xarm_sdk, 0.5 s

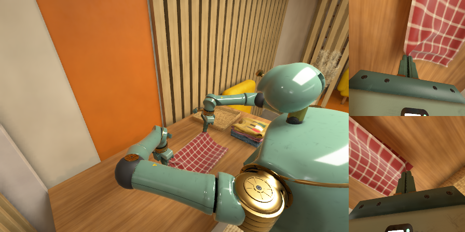R 591 -206 850, 9 11 -99, 84 -54 2, 2. L 554 169 836, 4 -8 -100, -99 -12 -3, 2. Base. Camera 38 505 1477, 67 -55 -50, -66 -74 -6
right.set_servo_cartesian([591.0, -206.2, 850.1, 179.0, -7.8, 57.6])
right.set_gripper_position(13)
left.set_servo_cartesian([554.3, 169.4, 836.0, -178.5, -4.9, -83.2])
left.set_gripper_position(16)
base.move(0.0, 0.0, 0.0)

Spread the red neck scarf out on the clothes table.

right.set_servo_cartesian([592.8, -209.4, 929.1, 176.6, -12.9, 72.7])
right.set_gripper_position(0)
left.set_servo_cartesian([562.5, 165.4, 910.8, -175.1, -9.2, -87.2])
left.set_gripper_position(3)
